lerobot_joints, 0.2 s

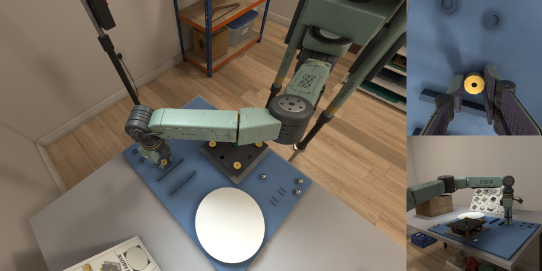R joints -18 102 98 72 76 87 21, 821 -185 34, 0 0 -100, -95 -30 0, 23. Torso joints 556. Base. Camera 894 138 666, -34 -40 -85, -71 70 -4
{"j1.pos": -18.2, "j2.pos": 101.7, "j3.pos": 97.7, "j4.pos": 71.5, "j5.pos": 76.5, "j6.pos": 86.7, "j7.pos": 20.5, "grip.pos": 19, "t1.pos": 555.6, "forward.pos": 0.0, "left.pos": 0.0, "turn_left.pos": 0.0}

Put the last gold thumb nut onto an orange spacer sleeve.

{"j1.pos": -18.2, "j2.pos": 102.1, "j3.pos": 97.5, "j4.pos": 71.4, "j5.pos": 76.2, "j6.pos": 87.0, "j7.pos": 20.6, "grip.pos": 13, "t1.pos": 555.7, "forward.pos": 0.0, "left.pos": 0.0, "turn_left.pos": 0.0}
